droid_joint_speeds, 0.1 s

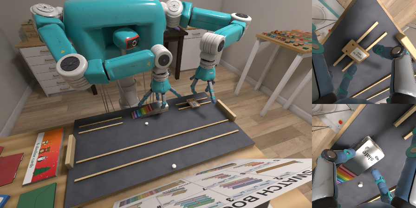R joints 74 -1 -66 81 67 -97 91, 347 105 68, 0 0 -100, 100 0 0, 45, tips 0 -29 123, 95 0 109, 0 29 123, -95 0 109. L joints 51 71 -53 126 -99 90 153, 363 301 96, 0 1 -100, 0 100 1, 44, tips 0 29 123, 96 0 109, 0 -29 123, -95 0 110. Torso joints 481. Base. Camera 825 -70 495, -72 23 -65, 31 95 -1

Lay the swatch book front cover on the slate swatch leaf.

[0.04, 0.01, 0.04, -0.01, 0.03, -0.03, -0.01, 0.64, 0.000, 0.000, 0.000, 0.000, 0.000, 0.000, 0.000, 0.000, 0.000, 0.000, 0.000, 0.000, -0.01, -0.11, -0.06, -0.01, -0.09, 0.00, 0.08, 0.65, 0.000, 0.000, 0.000, 0.000, 0.000, 0.000, 0.000, 0.000, 0.000, 0.000, 0.000, 0.000, 0.000, 0.000, 0.000, 0.00]
